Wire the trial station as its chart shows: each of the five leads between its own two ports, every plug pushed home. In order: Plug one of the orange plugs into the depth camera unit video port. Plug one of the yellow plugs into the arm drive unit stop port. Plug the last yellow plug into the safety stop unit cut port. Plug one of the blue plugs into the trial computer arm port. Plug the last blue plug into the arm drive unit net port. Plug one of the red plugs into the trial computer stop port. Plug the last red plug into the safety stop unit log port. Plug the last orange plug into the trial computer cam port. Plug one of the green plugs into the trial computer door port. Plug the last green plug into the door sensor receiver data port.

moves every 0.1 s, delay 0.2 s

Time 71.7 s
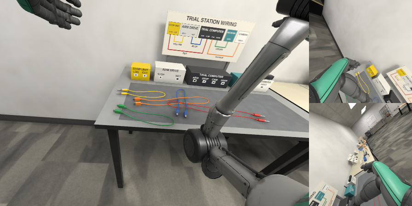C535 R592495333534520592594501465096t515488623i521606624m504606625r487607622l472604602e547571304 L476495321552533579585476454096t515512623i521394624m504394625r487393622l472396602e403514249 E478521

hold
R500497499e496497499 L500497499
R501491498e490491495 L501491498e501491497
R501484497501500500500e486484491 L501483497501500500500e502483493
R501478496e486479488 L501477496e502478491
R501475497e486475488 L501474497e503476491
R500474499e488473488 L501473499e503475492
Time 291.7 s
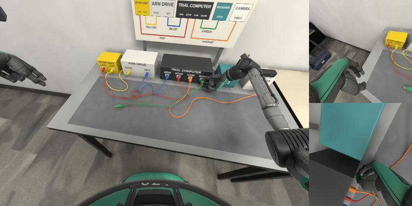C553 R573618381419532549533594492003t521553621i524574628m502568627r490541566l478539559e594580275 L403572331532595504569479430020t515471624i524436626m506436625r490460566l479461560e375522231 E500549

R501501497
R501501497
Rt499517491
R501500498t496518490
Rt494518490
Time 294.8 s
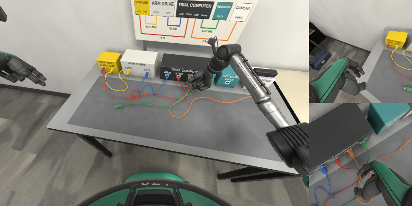C553 R544608360426567497563572529032t515523624i524570626m506570625r490540566l478539559e595578275 L403572330532595504569479430020t515471624i524436626m506436625r490460566l479461560e375522231 E500549

R443498491510474486500
R442498490511474486500
R442498489512474487500
R442499489513474489500
R442499489514474490500e475495512
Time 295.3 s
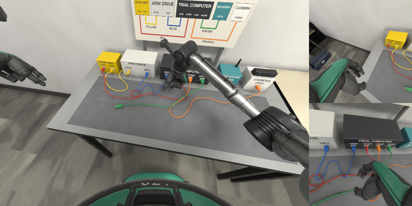C553 R514608355454587480555545570032t515523624i524570626m506570625r490540566l478539559e582576286 L403572331532595504569479430020t515471624i524436626m506436625r490460566l479461560e375522231 E500549

R442500488515474491500e475495511
R444505488515476493500e474498506
R446511488513480496500e473501503
R450516489511484498500
R455521490509487498500
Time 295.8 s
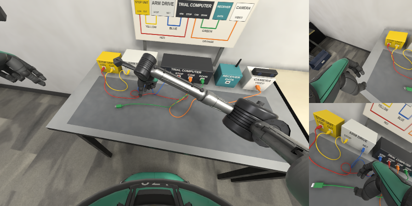C553 R484610349479597489521515597032t515523624i524570626m506570625r490540566l478539559e567574292 L403572331532595504569479430020t515471624i524436626m506436625r490460566l479461560e375522230 E500549

R462520491507490499500
R469517493506492500500
R479512495504494501500
R488507497502497501500
R495503499
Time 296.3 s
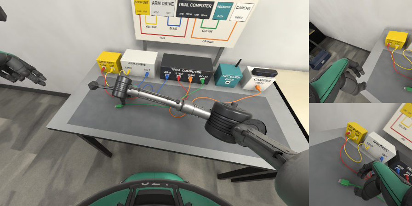C553 R463619345483599499500501600032t515523624i524570626m506570625r490540566l478539559e554575291 L403572330532595504569479430020t515471624i524436626m506436625r490460566l479461560e375522230 E500549

hold
R501500500500500500500
hold
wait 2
R496506500500496500500
R493512500500492500500
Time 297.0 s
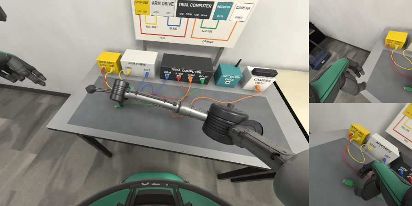C553 R461620344483599500498500600032t515523624i524570626m506570625r490540566l478539559e552576291 L403572330532595504569479430020t515471624i524436626m506436625r490460566l479461560e375522231 E500549

R491514499500490500500e499499501
R492514499500490500500e499498501
R495511499500494500500
R498508500500498501500
hold
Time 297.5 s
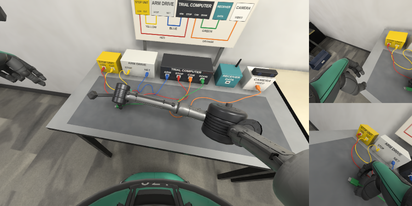C553 R458627344484599497483500599032t515523624i524570626m506570625r490540566l478539559e551576291 L403572330532595504569479430020t515471624i524436626m506436625r490460566l479461560e375522230 E500549

hold
Rm500501501
hold
Rm500502501
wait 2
R500503499t500505500i500494500m500497501
Rm500496501
R500503498t500505500i500494500
Rt500505500i500494500m500495500
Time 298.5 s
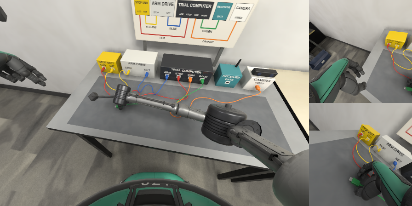C553 R457628344483598498483499598030t515524624i524569626m506569625r490540566l478539559e551576291 L403572331532595504569479430020t515471624i524436626m506436625r490460566l479461560e375522231 E500549

R500503498t500505500i500494500m500495500
Rt500504500i500493500m500495500
Rt501500500i500497500m500496501
Ri500499499m500495500
Rm500495500
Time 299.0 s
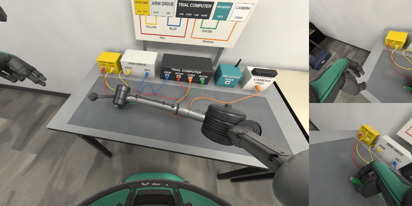C553 R457628344483598498483499598017t515531625i524560626m507564625r490540566l478539559e550576290 L403572331532595504569479430020t515471624i524436626m506436625r490460566l479461560e375522231 E500549

Rt500501500m500495500
Rm500495501
hold
Rt500507498i499497499m499499499
Rt501517495i498493498m499495497r500501498l501500499
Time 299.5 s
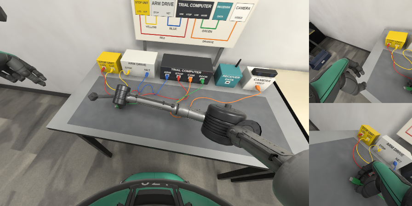C553 R457628344483598498483499598015t515529625i524560625m507559625r490540566l478539559e550576290 L403572331532595504569479430020t515471624i524436626m506436625r490460566l479461560e375522231 E500549

Rt503525491i498489496m499490494r500500497l501500497
Rt503525490i498487495m499488494r500500497
Rt504524491r500500497l501500497
R501501499m499488495r500500497
R501494499r500500497l500500498
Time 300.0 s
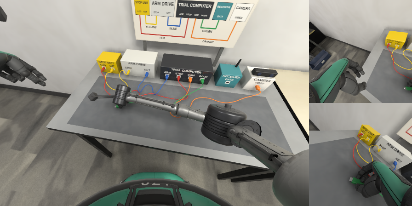C553 R457628344483598498483499598010t514534624i524559625m506559624r490540563l479539557e550576290 L403572331532595504569479430020t515471624i524436626m506436625r490460566l479461560e375522231 E500549

R504486499500502500500r500500497l500500498
R513477501500506500500t503521492i497488496m500491496l500500498
R524472501500511500500t503517494i497490497m500493497r500501497l500501498
R539474501500518499500t503519494
R550477502500524499500t503521493i497488496m499491496l500501499e527500500
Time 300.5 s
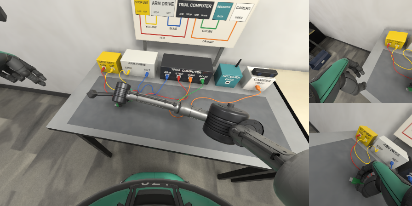C553 R459623344482598498487499599009t514534624i525559625m506557624r491540559l479539553e553576291 L403572330533594504569479430020t515471624i524436626m506436625r490460566l479461560e375522230 E500549

R556480502499526499500t503524491i497486495m499490495r499501499l500501499e529499499
R557482502499526499500t504525490i497485494m499489494e527500497
R558485502499527499500t504525490r499501499l500501499e526502495
R558489502499527499500m500489495r500502499e525502494
R559494502499526499500e525502492
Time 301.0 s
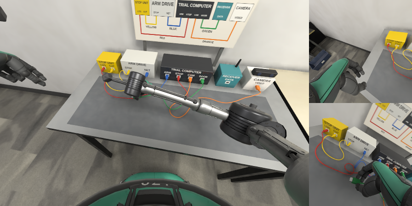C553 R485611345483599505527500596009t514535624i524560626m505557625r490541557l478541551e567576290 L403572331533594504569479430020t515471624i524436626m506436625r490460566l479461560e375522230 E500549

R560497502500525499500e526502490
R560499502500525499500e525502489
R560500502499525499500e524501489
R560500502499525499500e523500488
R560500502499525499500e522499488
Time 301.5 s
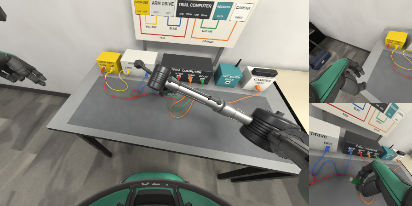C553 R517607346487599511568500573009t514534624i524559626m506557625r490543556l478542551e581577285 L403572330533594504569479430020t515471624i524436626m506436625r490460566l479461560e375522230 E500549

R559500502499525500500e527487494
R559500503500525500500e533473500
R560499503500525499500e532469500
R559499503499524499500e527475496
R557501502499523500500e521484492
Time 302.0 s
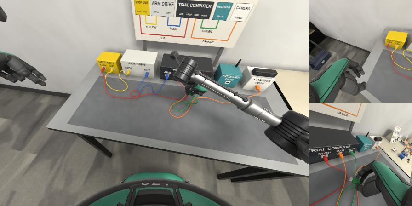C553 R549608348493599515594501535009t514534624i524559626m506557625r490543556l478542551e596571281 L403572331532595504569479430020t515471624i524436626m506436625r490460566l479461560e375522231 E500549

R555504502499521500500t504522492i498487496m500490496e517492490
R551508502499517500500t503518494i498489497m500492497e514495489
R547512502500514500500i498488496
R545513502500512500500t503519494m500491496
R544514502500510500500
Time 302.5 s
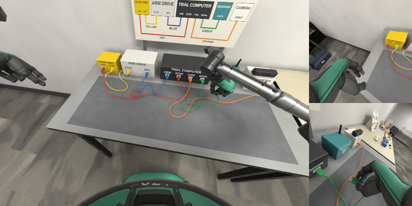C553 R579610349499599515600501496009t514534624i524559626m506557625r490543556l478542551e607563277 L403572330532595504569479430020t515471624i524436626m506436625r490460566l479461560e375522231 E500549

R539513502500509500500t503521493i497488496
R532511501500508499500m499490496
R521507501500505499500t503524491i497486495m499489495
R512504500500503500500t503522492i497487495m499490495
R505502500t503520493
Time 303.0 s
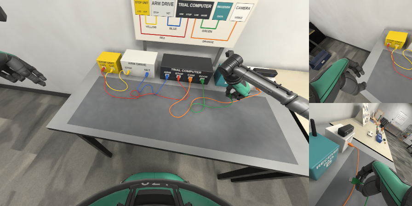C553 R601617350502599514597502477009t514534624i524559626m506557625r490543556l478542551e611563272 L403572331532595504569479430020t515471624i524436626m506436625r490460566l479461560e375522231 E500549

hold
hold
hold
hold
hold
hold
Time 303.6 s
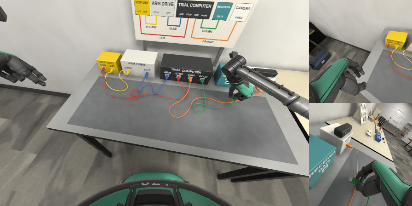C553 R604618350502599514597502474009t514534625i524559626m506556625r490543556l478542551e611563272 L403572331532595504569479430020t515471624i524436626m506436625r490460566l479461560e375522231 E500549

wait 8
R502500506
R503501513500501500500
R503501519500503499500
R503502523500503499500
R504502525500503500500t503522492e483497520
R504502524501503500500t503524491i497486495m499489495e482495520
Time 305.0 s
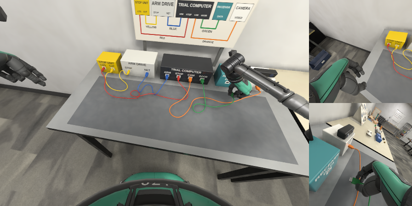C553 R605619355503599514596501472009t514534625i524559626m506556625r490543556l478542551e608564276 L403572331532595504569479430020t515471624i524436626m506436625r490460566l479461560e375522231 E500549

R504501522501503499500t504526490i497484494m499488494
R503500518t504527489
R502500512500501500500m500488494
R502500507t504524491i497486495m500489495
R501500506t503520493i497488496m501491496
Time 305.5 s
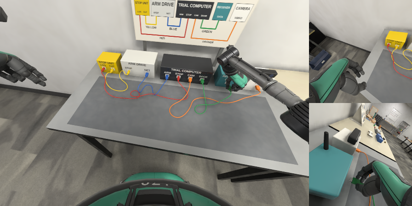C553 R607620367504599514595501467009t514534625i524559626m505556625r490543556l478542551e598562286 L403572331532595504569479430020t515471624i524436626m506436625r490460566l479461560e375522231 E500549

R501500506501500500500
R501500506
R501499505
R500499504
R500499504
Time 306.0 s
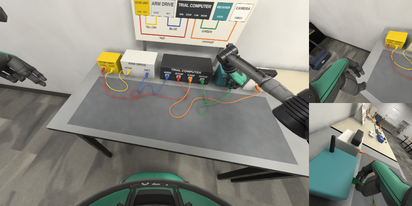C553 R608620371504599514594501467009t514534625i524559626m507556626r490543556l478542551e594561289 L403572331532595504569479430020t515471624i524436626m506436625r490460566l479461560e375522231 E500549

Rt503523492i498486495m499490495
Rt503526490i498485494m499488494
Rt504528489i497483494
Rm498487494
R499499503
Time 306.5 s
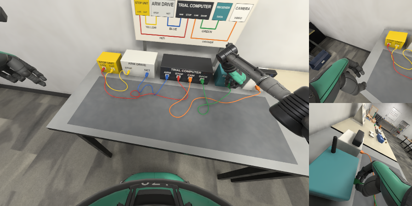C553 R608620372504599514594501466009t514534625i525559626m507556626r490543556l478542551e593561290 L403572331532595504569479430020t515471624i524436626m506436625r490460566l479461560e375522231 E500549

Rm498487493
R499500499
R499499495
R499500492m501488494
R499500491t503521493i497487495m501491496
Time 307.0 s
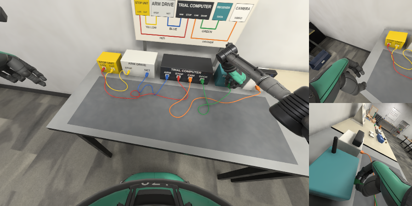C553 R608620372504599514594501467008t514534625i525558627m505556625r490543556l478542551e593561290 L403572331532595504569479430020t515471624i524436626m506436625r490460566l479461560e375522231 E500549

R500500493
R500500496
hold
hold
hold
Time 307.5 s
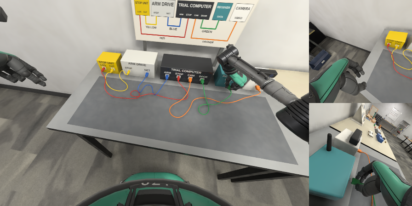C553 R608620369504599514594501467009t514533625i524558627m506556625r490543556l478542551e597562287 L403572331532595504569479430020t515471624i524436626m506436625r490460566l479461560e375522231 E500549

hold
R500499503
R499499505
R500499506
R500499505
R501499504
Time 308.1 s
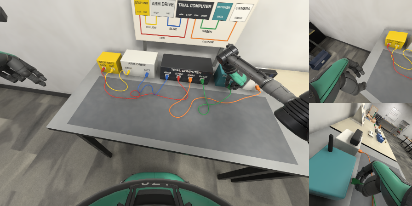C553 R608620370504599514594501467009t514533625i524558626m506556625r490543556l478542551e596562288 L403572331532595504569479430020t515471624i524436626m506436625r490460566l479461560e375522231 E500549

R501500504
R500500504
R499499504
Rt504524491i497486495m499489495
Rt505527490i497485494m499488494
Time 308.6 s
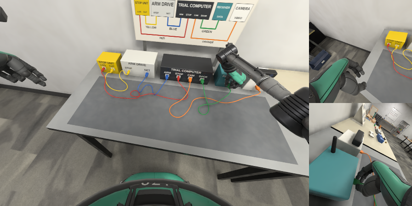C553 R608620372504599514594501466009t513533625i524558626m506556626r490543556l478542551e593561290 L403572331532595504569479430020t515471624i524436626m506436625r490460566l479461560e375522231 E500549

Rt505529488i497484493m500487493
hold
hold
R499499500i496484494
R498499496
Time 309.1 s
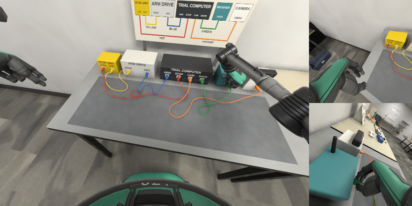C553 R608620372504599514594501466008t513534625i525558626m508557626r490543556l478542551e593561290 L403572331532595504569479430020t515471624i524436626m506436625r490460566l479461560e375522231 E500549

R498499493
R498499492t504525490i496486494m497488494
R500500493t504521493i497488495m497490495
hold
R500500499t504521493
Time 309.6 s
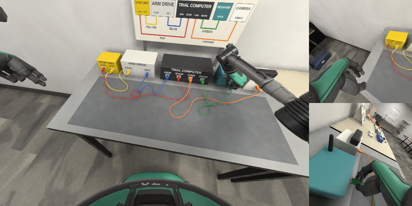C553 R607620369504599514594501467008t513534625i525558626m507557626r490543556l478542551e596562287 L403572331532595504569479430020t515471624i524436626m506436625r490460566l479461560e375522231 E500549

hold
hold
hold
R499499493500501500500
R498498486500502500500
R497498479500503500500
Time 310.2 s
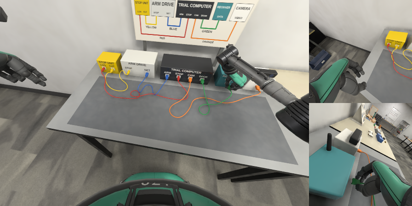C553 R607620369504599514594501467009t513533625i525557626m506556626r490543556l478542551e597562287 L403572331532595504569479430020t515471624i524436626m506436625r490460566l479461560e375522231 E500549

R496498475500503500500e518502485
R496498473499503500500t504523492i496487496m500489495e518501484
R496498473499503500500t505526490i496486495m500488494e515501484
R496498476500503500500t505528489i496485494m499487494e512501486
R496499480500503501500t505529488i496484493
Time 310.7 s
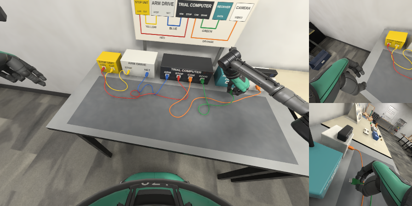C553 R606619357505599514593501462009t513533625i525557626m506556625r490543556l478542551e605563279 L403572330533595504569479430020t515471624i524436626m506436625r490460566l479461560e375522231 E500549

R497500486
R499499493499501500500t505526490i497486494m500488494
Rt504522493i498488496m501490496
R500500499
Rm499490495
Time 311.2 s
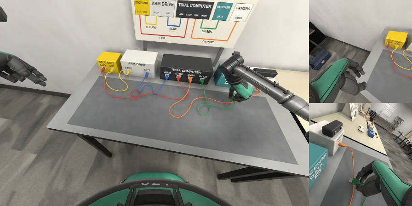C553 R604618348505599514591501459008t512534625i524558626m505556626r490543556l478542551e609564274 L403572331532595504569479430020t515471624i524436626m506436625r490460566l479461560e375522231 E500549

Ri497487495
hold
hold
R501500506
R502500511
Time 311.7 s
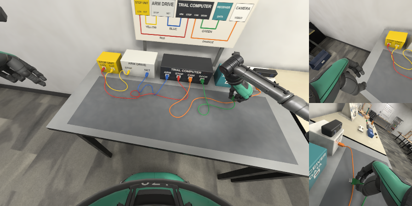C553 R604618348505599513591501458009t513533625i525557626m506556626r490543556l478542551e609564274 L403572331532595504569479430020t515471624i524436626m506436625r490460566l479461560e375522231 E500549

R502501516499501500500
R503501520
R503501522t504524491i497487495m500489495
R504501521500500500500t505527490i497485495m500488494
R504501521t505529489i496484494m499487494
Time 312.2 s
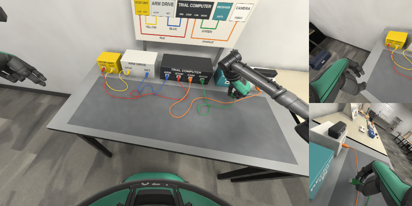C553 R605619355505599512591500458009t513533625i525557626m506556626r490543556l478542551e605564279 L403572331532595504569479430020t515471624i524436626m506436625r490460566l479461560e375522231 E500549

R504501521500501500500t505530488m499486493
R503501519
R502500516500500500500i496483493
R502500510
R501500506500500500500t505527490i497485494m498488494
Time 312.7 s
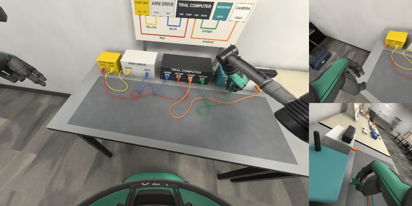C553 R607620366505599511590500457008t513533625i524557627m507555626r490543556l478542551e595562288 L403572331532595504569479430020t515471624i524436626m506436625r490460566l479461560e375522231 E500549

R501500506t504525492i497486495m498489495
R501500507t504523492i497487495m498490495
R501500506i497487495
R501499505m498489495
R501499504
